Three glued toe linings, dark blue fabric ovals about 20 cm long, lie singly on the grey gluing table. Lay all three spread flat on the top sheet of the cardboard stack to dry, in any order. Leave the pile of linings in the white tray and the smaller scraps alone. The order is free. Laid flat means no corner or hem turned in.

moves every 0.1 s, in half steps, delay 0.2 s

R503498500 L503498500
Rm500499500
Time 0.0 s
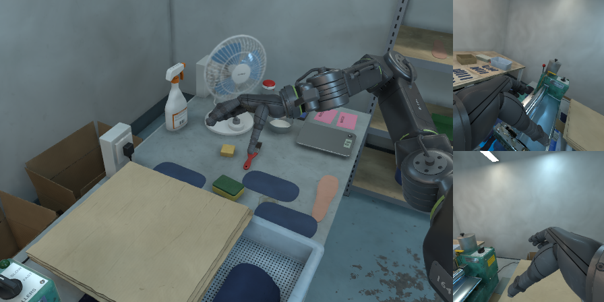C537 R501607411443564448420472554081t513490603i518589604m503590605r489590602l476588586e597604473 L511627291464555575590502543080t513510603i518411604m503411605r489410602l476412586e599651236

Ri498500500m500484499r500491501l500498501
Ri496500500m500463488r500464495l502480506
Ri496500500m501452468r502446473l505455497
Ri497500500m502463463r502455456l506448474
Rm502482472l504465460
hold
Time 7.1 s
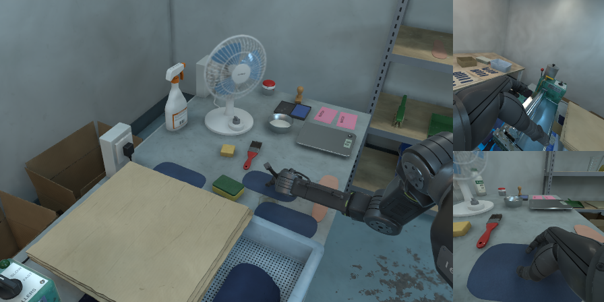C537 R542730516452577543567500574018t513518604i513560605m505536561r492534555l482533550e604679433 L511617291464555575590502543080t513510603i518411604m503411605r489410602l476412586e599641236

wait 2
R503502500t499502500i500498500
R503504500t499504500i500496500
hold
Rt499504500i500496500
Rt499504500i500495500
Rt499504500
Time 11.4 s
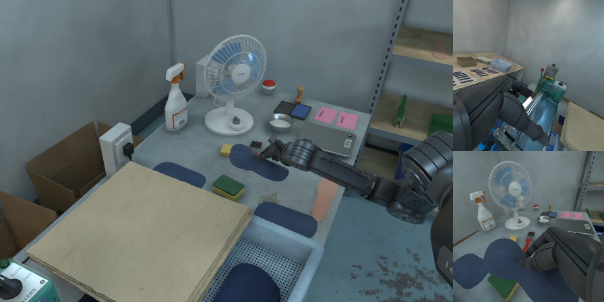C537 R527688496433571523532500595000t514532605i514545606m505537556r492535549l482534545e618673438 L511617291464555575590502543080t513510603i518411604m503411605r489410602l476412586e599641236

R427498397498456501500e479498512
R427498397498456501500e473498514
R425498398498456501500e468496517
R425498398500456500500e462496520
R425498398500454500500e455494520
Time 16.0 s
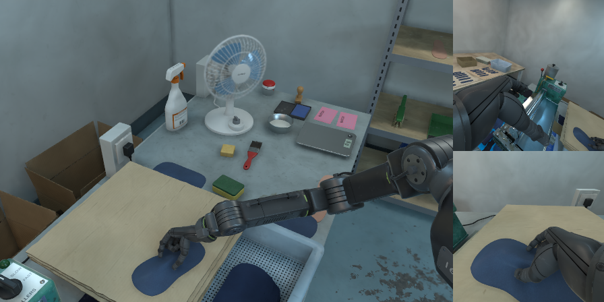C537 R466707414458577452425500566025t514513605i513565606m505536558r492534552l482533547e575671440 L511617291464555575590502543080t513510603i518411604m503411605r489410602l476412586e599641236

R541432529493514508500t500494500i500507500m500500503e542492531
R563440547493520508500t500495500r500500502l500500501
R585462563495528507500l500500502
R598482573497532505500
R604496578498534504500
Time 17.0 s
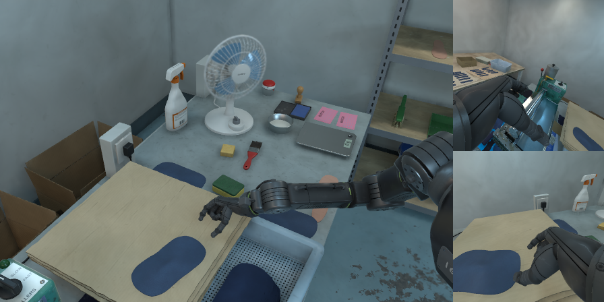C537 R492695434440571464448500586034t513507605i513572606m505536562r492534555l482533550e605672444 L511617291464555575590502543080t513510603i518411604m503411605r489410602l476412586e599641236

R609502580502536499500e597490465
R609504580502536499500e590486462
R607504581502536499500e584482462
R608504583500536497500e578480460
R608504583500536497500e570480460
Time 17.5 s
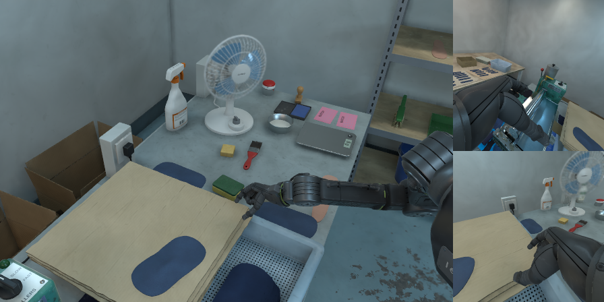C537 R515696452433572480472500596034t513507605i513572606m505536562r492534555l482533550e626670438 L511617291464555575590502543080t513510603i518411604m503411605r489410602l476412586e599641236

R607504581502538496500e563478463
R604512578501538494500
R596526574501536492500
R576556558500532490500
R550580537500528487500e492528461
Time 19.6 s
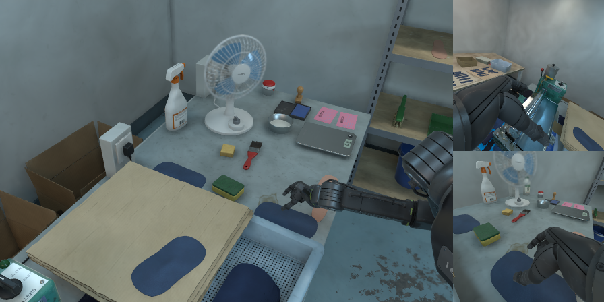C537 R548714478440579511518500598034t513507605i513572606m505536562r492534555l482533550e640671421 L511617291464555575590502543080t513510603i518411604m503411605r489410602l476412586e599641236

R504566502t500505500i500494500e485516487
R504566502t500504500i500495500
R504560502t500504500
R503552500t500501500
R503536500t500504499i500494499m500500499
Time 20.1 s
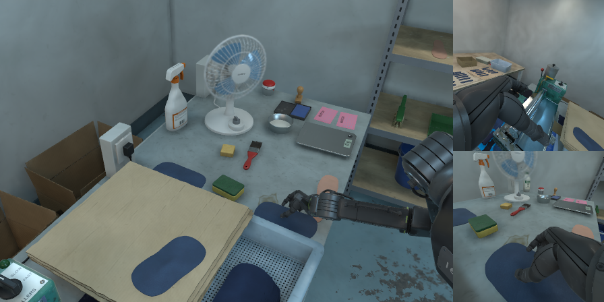C537 R548725478440579511518500598025t513513605i513564606m505536562r492534555l482533550e637673419 L511617291464555575590502543080t513510603i518411604m503411605r489410602l476412586e599641236

Rt500502500i500499500m500501500
Rm500500501
Ri500502500m500500501
Rt499500500
hold
Rt499505500i500496500
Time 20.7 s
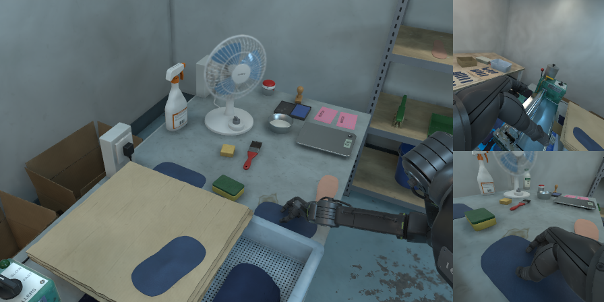C537 R548731478440579511518500598020t514516605i513562605m505536563r492534555l482533550e635675417 L511617291464555575590502543080t513510603i518411604m503411605r489410602l476412586e599641236

R501504502
hold
Rt499505500i500495500
Rt498505500
Rt498505500i499495500
Rt498506500i499494500
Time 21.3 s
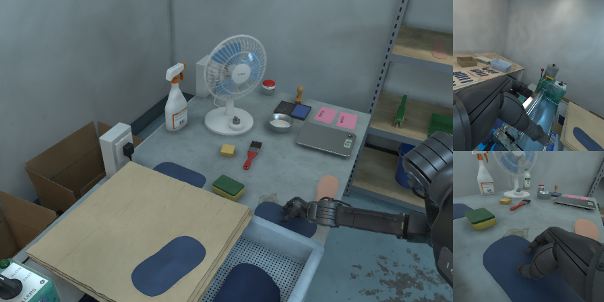C537 R548731478440579511518500598014t514520605i513558606m505536563r492534555l482533550e635675417 L511617291464555575590502543080t513510603i518411604m503411605r489410602l476412586e599641236

Rt498506500i500494500
Rt499506499i501493499
Rt499507499i501492499
Rt498507499
Ri500495500
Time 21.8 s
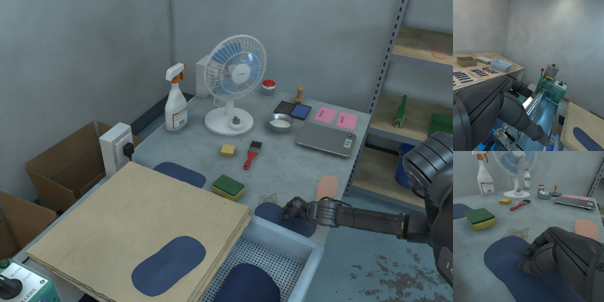C537 R548731478440579511518499598006t514526605i513552606m505536563r492534555l482533550e635675417 L511617291464555575590502543080t513510603i518411604m503411605r489410602l476412586e599641236

Rt498505500i500495500
Rt498505500i500495500
Rt499506500i501494499
Rt498507499i501493498
Rt498505499i501495499
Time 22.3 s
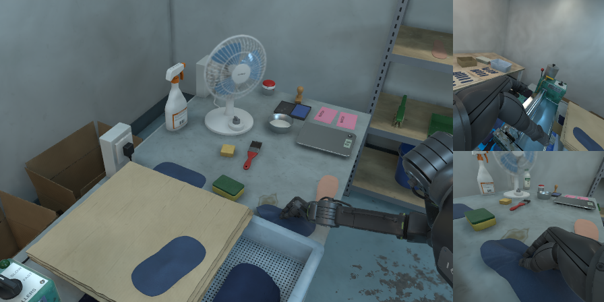C537 R548731478440579511518500598000t514532605i513546606m505536563r492534555l482533550e635675417 L511617291464555575590502543080t513510603i518411604m503411605r489410602l476412586e599641236

Rt499510497i502490497m500500499l500500499
R501494502t499514495i502485495m500500497r500500497l500500498
R501468502t499513495
R498436501t499511496i502488496m500500497l501500498e520480520
R493408501501500504500t499509497i502491497m500500497r499500498l501500498e524474527
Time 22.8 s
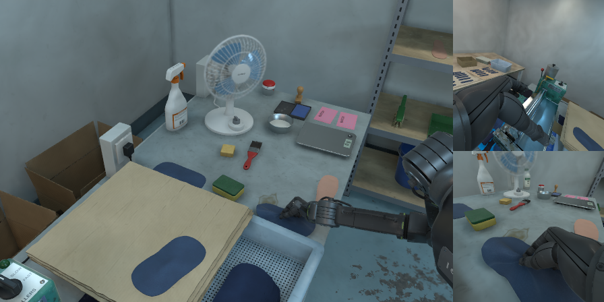C537 R548730478440579511518500598000t514533606i513545606m505537561r492534554l482533549e635675417 L511617291464555575590502543080t513510603i518411604m503411605r489410602l476412586e599641236

R486392501501500507500r499500498
R477384503500500510500m500500498l500500498
R472380504501500512500t498511497i501491497r500501499
R470384503501500512500m500500499r500501499l500501499e497486535
R472394504501500512500i501490497m500500499r500501499l500501499e494486538
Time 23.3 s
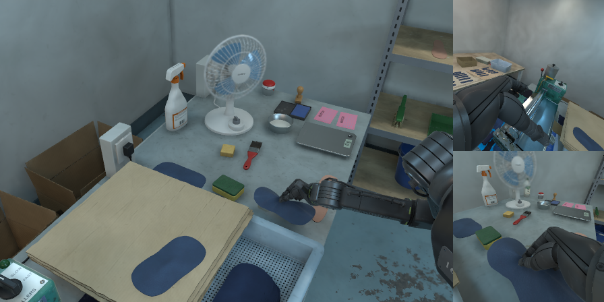C537 R545710478437577511518500598000t515532606i514544606m505537557r491534551l482533546e639671422 L511617291464555575590502543080t513510603i518411604m503411605r489410602l476412586e599641236

R477410503502500509500e492488535
R484434502501500507500t499511496e491492525
R491462502
R496484501t499509497i502491497
R500494500501500502500
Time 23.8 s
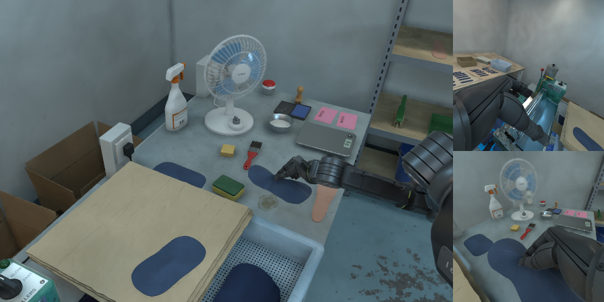C537 R540691479432573512518500598000t514533606i514545606m505537556r492535550l482534545e638668429 L511617291464555575590502543080t513510603i518411604m503411605r489410602l476412586e599641236

Rr500500501l500500501
Rm500500501
hold
hold
R471500495
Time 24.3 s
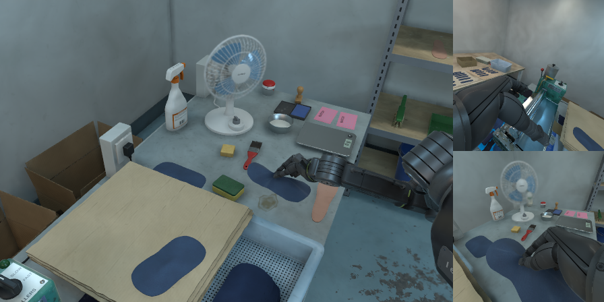C537 R539689479432572513518500598000t515533606i515545606m505537557r492535551l482534546e637668429 L511617291464555575590502543080t513510603i518411604m503411605r489410602l476412586e599641236

R436500489
R402500482501500502500e404538524
R382500479e386538526
R372498476500500503500e373534523
R366496475500502503500e366528516
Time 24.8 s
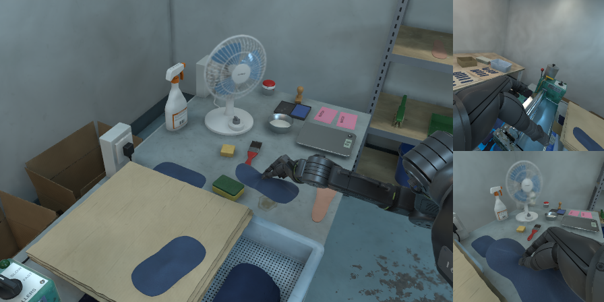C537 R528689477431572513518500598000t515533606i515545606m505537557r492535551l482534546e629672431 L511617291464555575590502543080t513510603i518411604m503411605r489410602l476412586e599641236

R366496475e365520509
R368496474e364512502
R368496474500500503500e368504497
R368496474t498510497i501490497e369496491
R366498475m500500499r500500499l501500499e368488484
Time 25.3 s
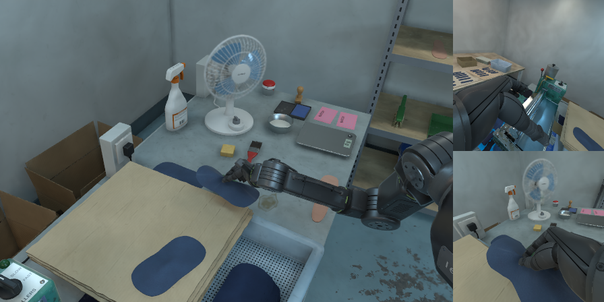C537 R502689473431571514519500598000t515533606i515545606m505537557r492535551l482534546e601678435 L511617291464555575590502543080t513510603i518411604m503411605r489410602l476412586e599641236

R369502476500500500500e372480479
R386522478499500496500e386476475
R410542482499500493500
R445562488498500491500
R475570494498500491500
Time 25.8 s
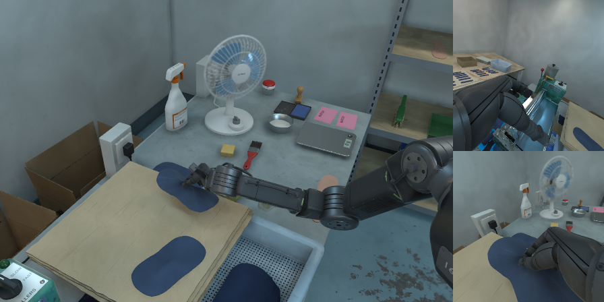C537 R471692468431571514520500598000t515532606i514544606m505537556r492535550l482534545e573676432 L511617291464555575590502543080t513510603i518411604m503411605r489410602l476412586e599641236

R496570495498500491500
R503560498
R503540498499500496500
Rt498509497i501492497
hold
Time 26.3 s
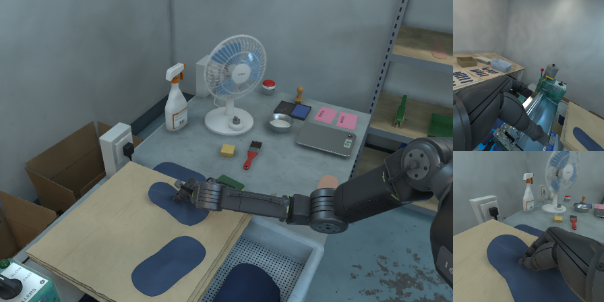C537 R466705467436575514520500598000t515532606i514544606m505537556r492535550l482534545e565674428 L511617291464555575590502543080t513510603i518411604m503411605r489410602l476412586e599641236

Rm500500501r500500501l500500501
hold
R503500500
Rt498507498i500496499
Rt498496499i499507501m500500502r500500502l501499502
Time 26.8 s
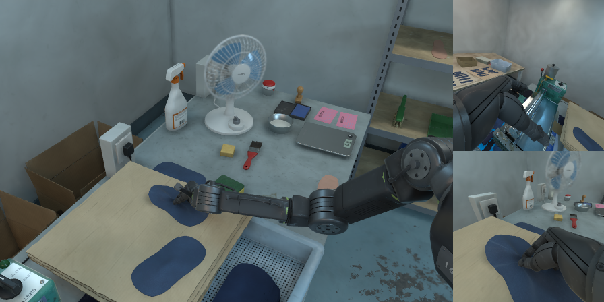C537 R466707467436576514520500598000t515531606i514544606m505537557r492535551l482534546e564674427 L511617291464555575590502543080t513510603i518411604m503411605r489410602l476412586e599641236

Rt498484499i499521501m500500505r500500503l500499503
Rt498479499i499524500m500500505l500499503
Rt498479499i499524497l500499502
Rt499484498i499519496r500500502l500500501
Rt499489498i500512496l500500501
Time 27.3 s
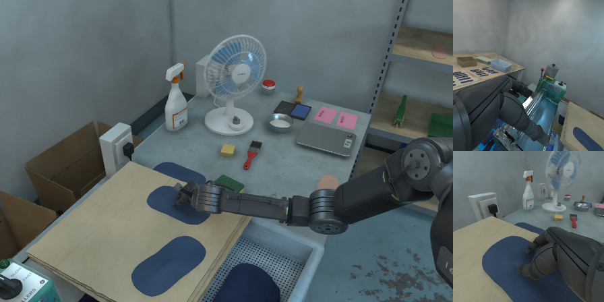C537 R466707467436576514520500598020t513517605i513561607m505536562r492535554l482533549e564674427 L511617291464555575590502543080t513510603i518411604m503411605r489410602l476412586e599641236

R502498499t499492498i500502500
Rt499496499i500496502r500499501
Rt499500500i500494502
Rt500505501i500495501
Ri500495501r500500499
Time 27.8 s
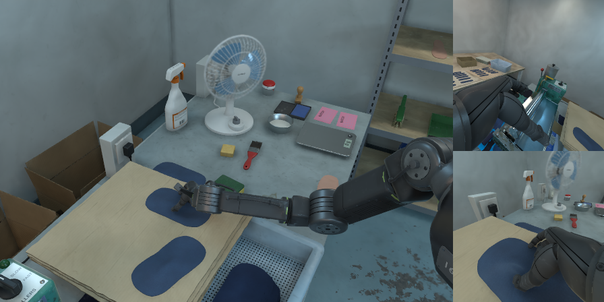C537 R466707467436576513520500598039t512503603i513572605m505537562r492534556l482533550e564674427 L511617291464555575590502543080t513510603i518411604m503411605r489410602l476412586e599641236

Rt501507501i500493500m500500498r500500498l501500498
Rt500507501i500493500m500500497r500500497
R503494500r500500498
R502472503500498503500t500502500i500499500m500500499
R503442508t500498500i500505500m500500502r500500501l500500501
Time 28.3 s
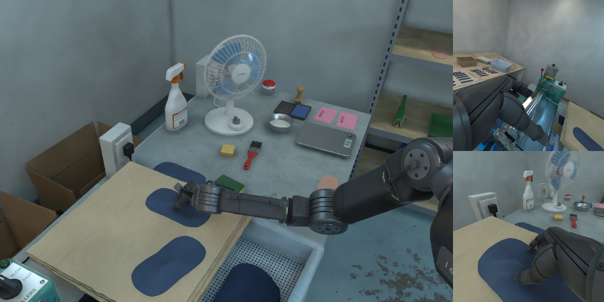C537 R466707467436576513520500598027t513510604i513563605m505537560r492534554l482533548e564674427 L511617291464555575590502543080t513510603i518411604m503411605r489410602l476412586e599641236

R501414512499500506500t500495500i500509500m500500503r500500502e501488524
R502398519501500507500
R501392530502498509500l500500501
R502394544503496510500l500500501
R502404567503494510500
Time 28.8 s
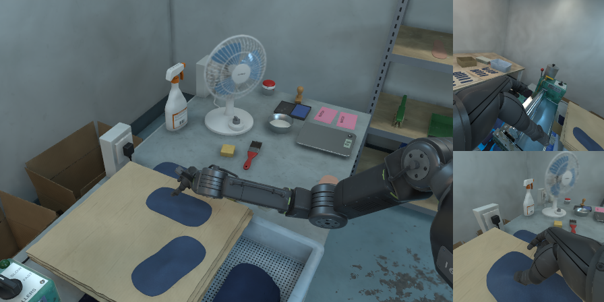C537 R466693469434574513520500598033t512508604i513570605m505537562r492534555l482533549e565673431 L511617291464555575590502543080t513510603i518411604m503411605r489410602l476412586e599641236

R504416586503492510500
R504424599502490509500e500460558
R503428604501490507500e498452560
R501428606501490504500e492446557
R501428606501490504500e488442553
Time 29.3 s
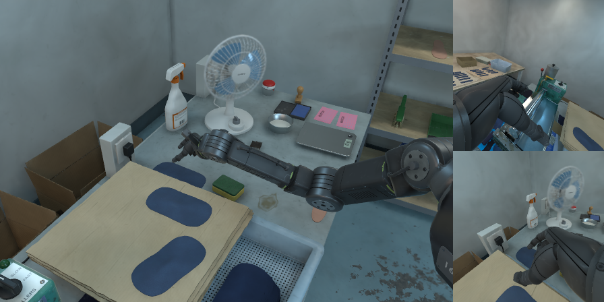C537 R466674486428569510514500599034t512507604i513571605m505537562r492534555l482533550e565667440 L511617291464555575590502543080t513510603i518411604m503411605r489410602l476412586e599641236

R501428606501492502500e484434551
R501428606500492497500
R502430603499492493500
R501434596500492487500
R502442580500492487500
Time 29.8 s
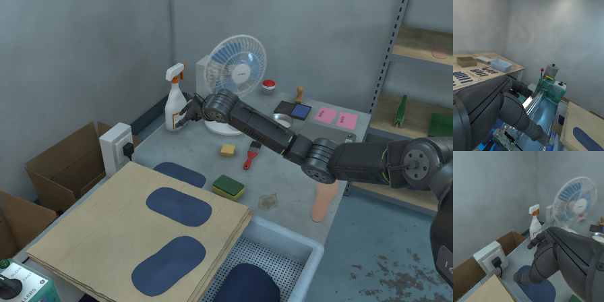C537 R466659508428569505507500600034t512507604i513571605m505537562r492534555l482533550e563654452 L511617291464555575590502543080t513510603i518411604m503411605r489410602l476412586e599641236

R504452563500494487500
R505470539
hold
hold
hold
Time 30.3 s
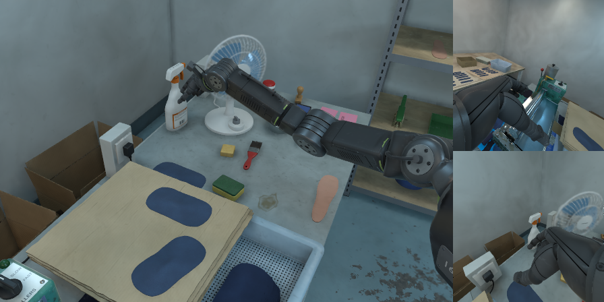C537 R466650522433574501502500600034t512507604i513571605m505537562r492534555l482533550e557637458 L511617291464555575590502543080t513510603i518411604m503411605r489410602l476412586e599641236

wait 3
R505496496
hold
R505496496
hold
hold
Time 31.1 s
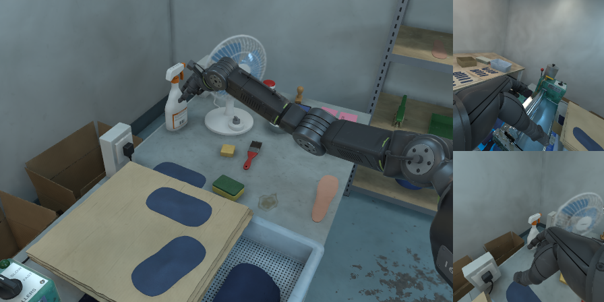C537 R466649523433575502503500600034t512507604i513571605m505537562r492534555l482533550e557636458 L511617291464555575590502543080t513510603i518411604m503411605r489410602l476412586e599641236

hold
Re512484516
Re526466530
Re534450537
Re530440535
Re525436529
hold
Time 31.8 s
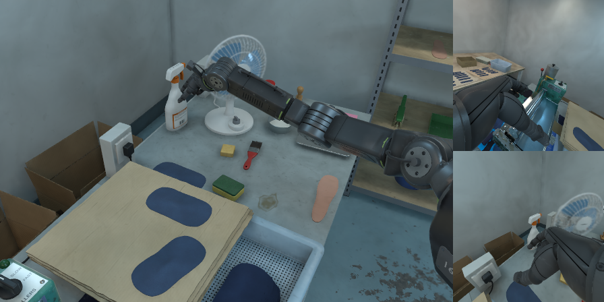C537 R466649523433574502503500600034t512507604i513571605m505537562r492534555l482533550e560632462 L511617291464555575590501543080t513510603i518411604m503411605r489410602l476412586e599641236

hold
R505498496
hold
hold
hold
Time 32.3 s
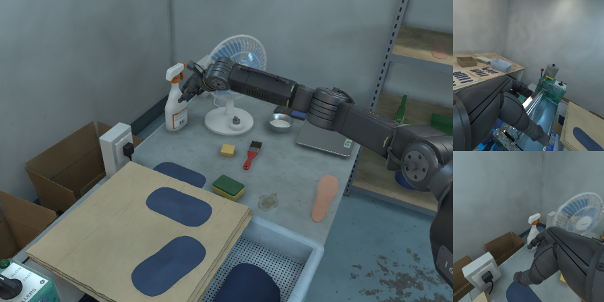C537 R466649523433574502503500600034t512507604i513571605m505537562r492534555l482533550e563624466 L511617291464555575590502543080t513510603i518411604m503411605r489410602l476412586e599641236

hold
R504500499
R504504499e500502500 Le496502501
R504508499e500508500 Le493504501
R505512496e500514500 L504496499e490506500
R505516496e500520500 Le487508500
R503522498e500524500 Le486510501
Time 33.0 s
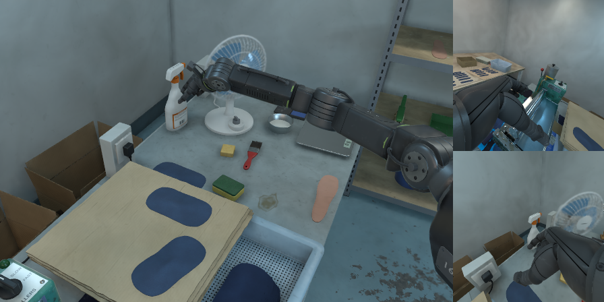C537 R466650523433575502503500600034t512507604i513571605m505537562r492534555l482533550e563624466 L511617291464555575590502543080t513510603i518411604m503411605r489410602l476412586e599641236

R504526499e499528498 Le486514501
R504530499e499532498 L502498499e484514502
R506532498e499538498 Le483514501
R506536498e500542500 Le481516502
R503540498e500544500 Le478518502
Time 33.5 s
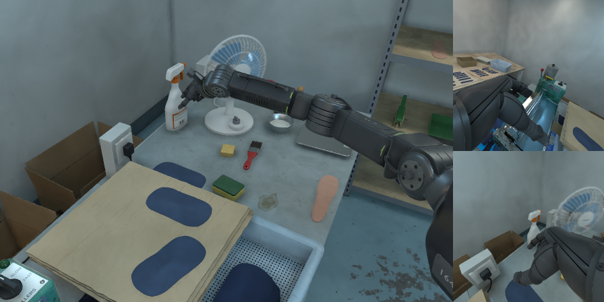C537 R466656523433575502503500600034t512507604i513571605m505537562r492534555l482533550e563629466 L511617291464555575590502543080t513510603i518411604m503411605r489410602l476412586e596643236

R503542498e497546500 Le477520503
R503544498e499548498 Le477520503
R504548499e499550498 Le478518504
R504550499e499552498 Le478518504
R506552498e499554498 Le478518504
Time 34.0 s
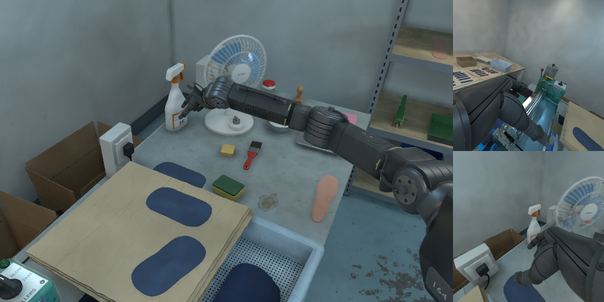C537 R466665523433575502503500600034t512507604i513571605m505537562r492534555l482533550e563639466 L511617291464555575590501543080t513510603i518411604m503411605r489410602l476412586e592647237

R506554498e499554498 Le479518506
R505550496e499550498 Le481516505
R503550498e499548498 Le482514506
R504544499e499546498 Le482514506
R504542499e499544498 Le484512505
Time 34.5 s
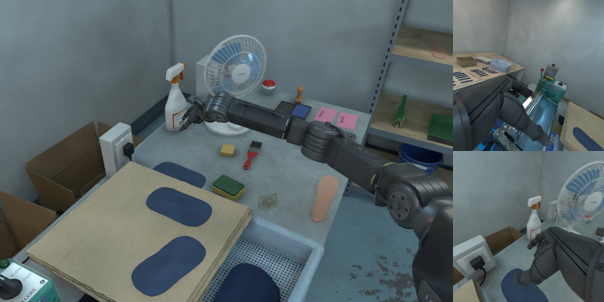C537 R466676523433575501503500600034t512507604i513571605m505537562r492534555l482533550e563650466 L511617291464555575590501543080t513510603i518411604m503411605r489410602l476412586e588651238

R504540499e500544500 Le490508503
R503544498e500548500 Le493506501
R503548498e500554500 Le494504499
R503552498e499556498 Le496504501
R504550499e499556498 Le497502502
